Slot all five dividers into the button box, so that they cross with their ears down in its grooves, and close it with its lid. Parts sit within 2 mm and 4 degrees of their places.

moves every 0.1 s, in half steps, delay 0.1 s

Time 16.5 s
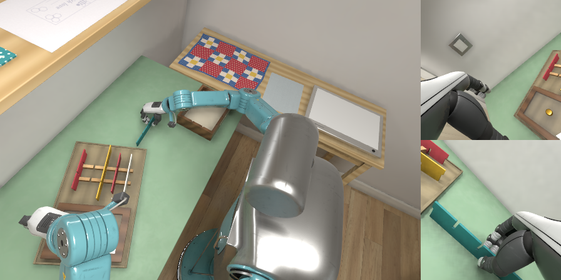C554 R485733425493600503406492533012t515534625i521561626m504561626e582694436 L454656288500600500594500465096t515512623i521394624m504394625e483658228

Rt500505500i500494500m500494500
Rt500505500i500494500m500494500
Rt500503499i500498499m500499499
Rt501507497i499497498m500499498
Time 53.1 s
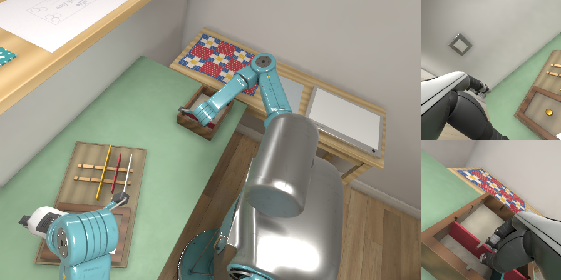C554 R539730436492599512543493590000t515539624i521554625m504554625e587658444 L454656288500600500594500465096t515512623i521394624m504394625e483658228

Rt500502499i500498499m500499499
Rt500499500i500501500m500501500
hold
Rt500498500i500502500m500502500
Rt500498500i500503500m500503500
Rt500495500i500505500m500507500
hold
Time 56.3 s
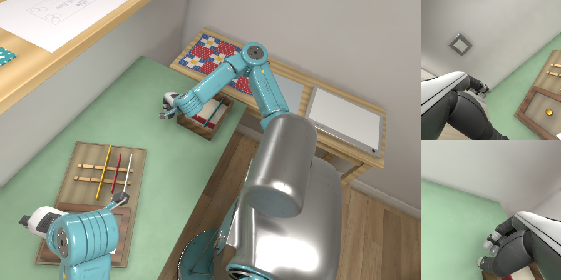C554 R501708419491600504466493594015t515532624i521562625m504562625e569644438 L454655288500600500594500465096t515512623i521394624m504394625e483658228

R459504453500466498500
R459504453500466498500
R459502453500466500500
R457502451500466500500e472494484
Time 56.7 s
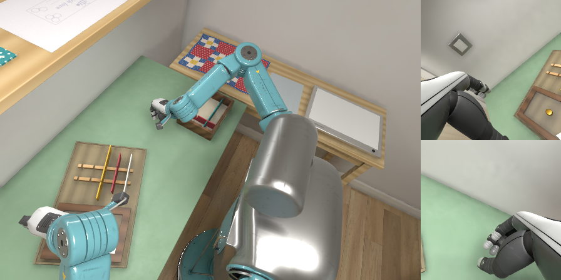C554 R492709409492600503443493582016t515531624i521562625m504562625e563644435 L454656288500600500594500465096t515512623i521394624m504394625e483658228

R459502451500466498500
R461502450502466498500
R463504448502464500500
R463506448500464500500
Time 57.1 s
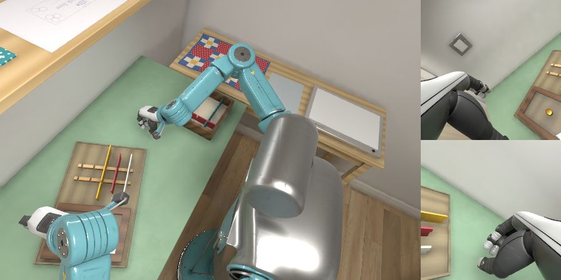C554 R483709398493600502424493565016t515531624i521562625m504562625e556643431 L454656288500600500594500465096t515512623i521394624m504394625e483658228

R461504450500466500500e473498480
R461504450500466500500
R464504446502466500500
R468504445502466500500
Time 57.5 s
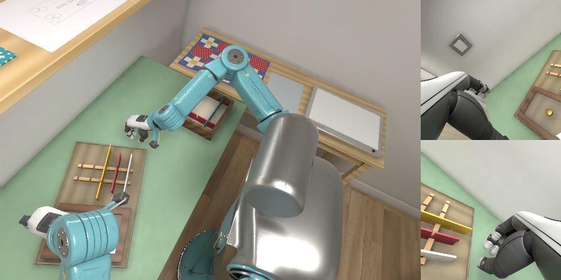C554 R475710387493600501410493544016t515531624i521562625m504562625e550643427 L454655288500600500594500465096t515512623i521394624m504394625e483658228

R468502445502466500500
R470506447500466500500e475502478
R470512447500466500500
R472518447502470500500
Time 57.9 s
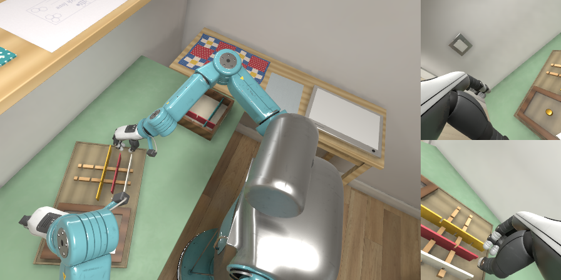C554 R468711374493600500402493517016t515531624i521562625m504562625e543645421 L454656288500600500594500465096t515512623i521394624m504394625e483658228

R474526447502476500500
R480532457500486500500
R484538469
R491536482e484518485
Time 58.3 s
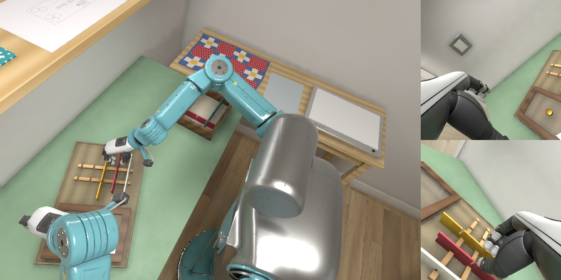C554 R463716365494600501400494502016t515531624i521562625m504562625e538648416 L454656288500600500594500465096t515512623i521394624m504394625e483658228

R497530491
R500516498
hold
hold
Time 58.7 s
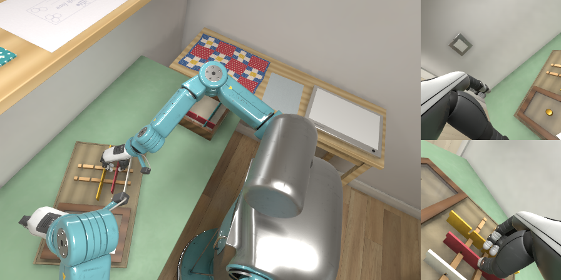C554 R462722362494600500400494502016t515531624i521562625m504562625e535651414 L454656288500600500594500465096t515512623i521394624m504394625e483658228

hold
R500506500
R498514500
R500520500
R500524500500500502500
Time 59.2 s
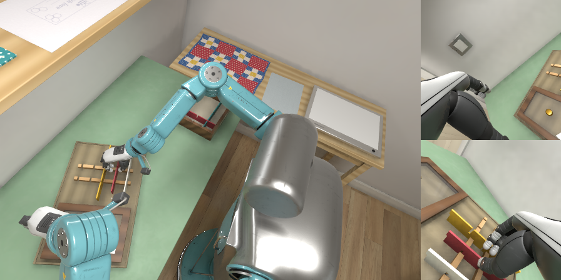C554 R462724362493600500400493502016t515531624i521562625m504562625e535652414 L454655288500600500594500465096t515512623i521394624m504394625e483658228

R500526500
R500526500
R500524500
R500520500
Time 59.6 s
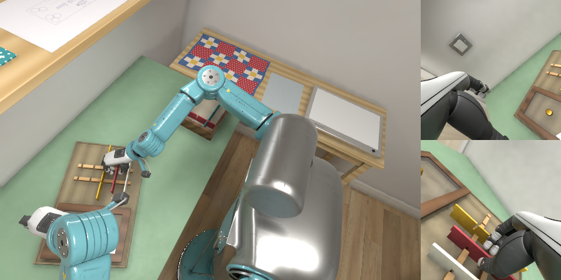C554 R462729362493600500400493502016t515531624i521562625m504562625e535656414 L454656288500600500594500465096t515512623i521394624m504394625e483658228

R500512500
hold
hold
Rt500503500i500498500m500497500
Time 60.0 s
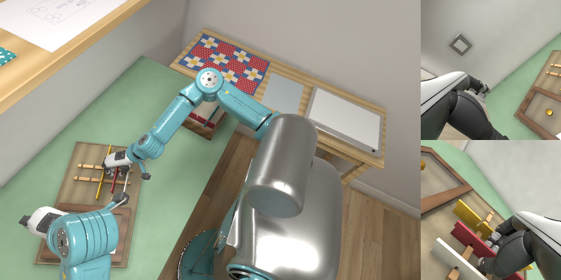C554 R462732362492600500400492502016t515531624i521562625m504562625e534658414 L454656288500600500594500465096t515512623i521394624m504394625e483658228

Rt500505500i500496500m500495500
Rm500495500
Rt500504500i500496500m500495500
Rt500504500i500496500m500495500
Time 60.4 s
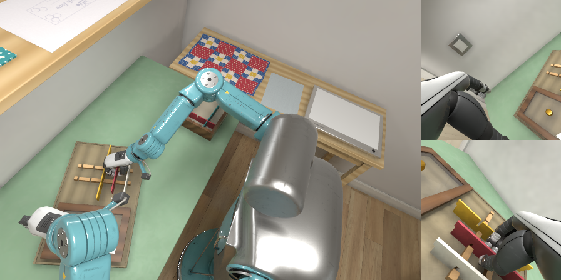C554 R462732362492600500400492502007t515536624i521558625m504557625e534658414 L454656288500600500594500465096t515512623i521394624m504394625e483658228

Rt500504500i500496500m500495500
Rt500504500i500495500m500499500
Rt500499500i500495500
Rt500503499i500499500m501497499
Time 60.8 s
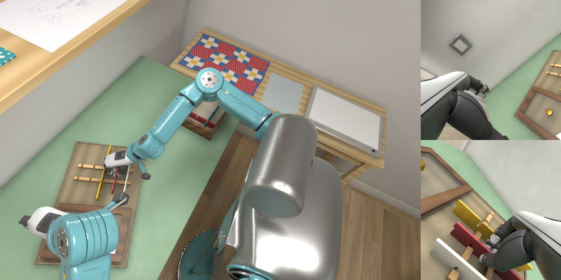C554 R462732362492600500400492502002t515538625i521554626m504554626e534658414 L454656288500600500594500465096t515512623i521394624m504394625e483658228

Rt501508497i500497498m501495498
Rt501512496i500495497m500495498
Rt501512496
hold
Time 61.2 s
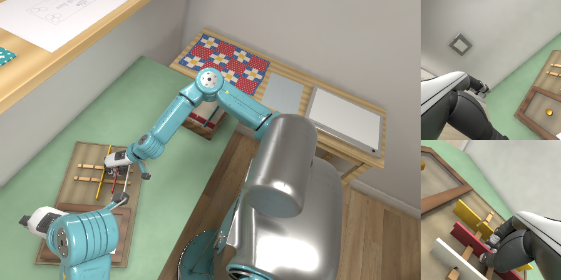C554 R462732362492600500400492502000t515539624i521554625m504554626e534658414 L454656288500600500594500465096t515512623i521394624m504394625e483658228

hold
R500496500i499494498m501495498
R500492500t501510497
R502486500e502484500
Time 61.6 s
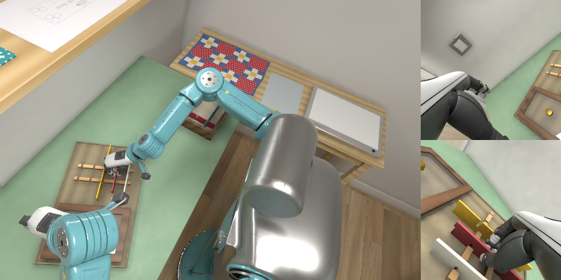C554 R462731362492600500400492502000t515539624i521554625m504554626e534658414 L454656288500600500594500465096t515512623i521394624m504394625e483658228

R502482500
R500478500
R500474502
R502462500
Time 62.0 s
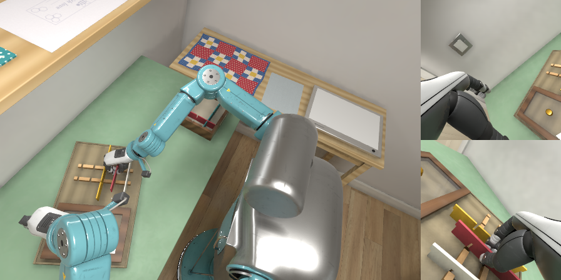C554 R462727363492600500400492502000t515539624i521554625m504553626e535655414 L454656288500600500594500465096t515512623i521394624m504394625e483658228

R504450503500498500500
R506442513500496498500
R512442528500492498500e531458525
R523456548500486500500
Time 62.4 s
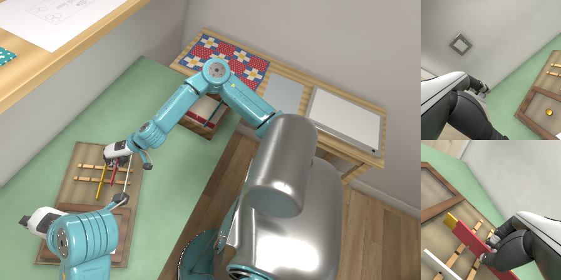C554 R463717365493600500400493500000t515539624i521554625m504553626e537649416 L454656288500600500594500465096t515512623i521394624m504394625e483658228

R533472566500480500500
R537486574500476498500
R535492574500476498500e565494550
R536494572500476498500
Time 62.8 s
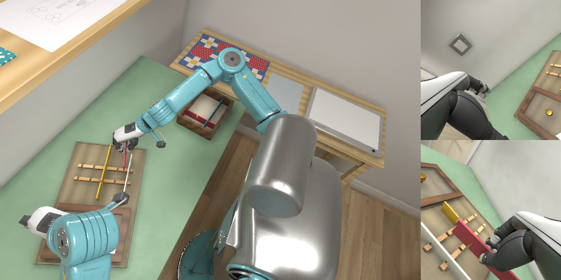C554 R470711378493600499401493485000t515539624i521554625m504553626e549645427 L454655288500600500594500465096t515512623i521394624m504394625e483658228

R538498570500476498500
R542502569500476500500
R544502569500476500500
R546500568500476498500
